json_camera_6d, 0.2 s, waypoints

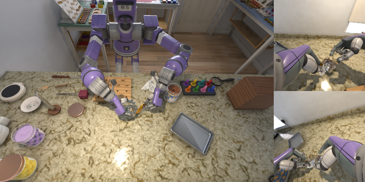R -18 90 679, 75 9 66, 11 96 -26, 20, tips 15 23 124, 15 72 126, 6 43 75, -10 40 67. L 47 90 716, -64 52 57, -14 -81 57, 0, tips 13 -39 125, 17 -51 125, 6 -45 63, -10 -43 55. Base. Camera 694, 4 -58 -82
{"right": {"position": [-0.018, 0.090, 0.679], "rotation": [0.656, -0.271, -0.705, 0.114, 0.958, -0.262], "gripper": 0.020, "thumb": [0.015, 0.023, 0.124], "index": [0.015, 0.072, 0.126], "middle": [0.006, 0.043, 0.075], "ring": [-0.010, 0.040, 0.067]}, "left": {"position": [0.047, 0.090, 0.716], "rotation": [-0.757, -0.283, -0.589, -0.143, -0.808, 0.572], "gripper": 0.000, "thumb": [0.013, -0.039, 0.125], "index": [0.017, -0.051, 0.125], "middle": [0.006, -0.045, 0.063], "ring": [-0.010, -0.043, 0.055]}, "base": [0.000, 0.000, 0.000]}

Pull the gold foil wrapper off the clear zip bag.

{"right": {"position": [-0.012, 0.095, 0.680], "rotation": [0.656, -0.271, -0.705, 0.114, 0.958, -0.262], "gripper": 0.019, "thumb": [0.015, 0.023, 0.124], "index": [0.015, 0.071, 0.126], "middle": [0.006, 0.043, 0.075], "ring": [-0.010, 0.040, 0.067]}, "left": {"position": [0.047, 0.090, 0.716], "rotation": [-0.757, -0.283, -0.589, -0.143, -0.808, 0.572], "gripper": 0.000, "thumb": [0.016, -0.054, 0.120], "index": [0.019, -0.038, 0.121], "middle": [0.006, -0.045, 0.063], "ring": [-0.010, -0.043, 0.055]}, "base": [0.000, 0.000, 0.000]}
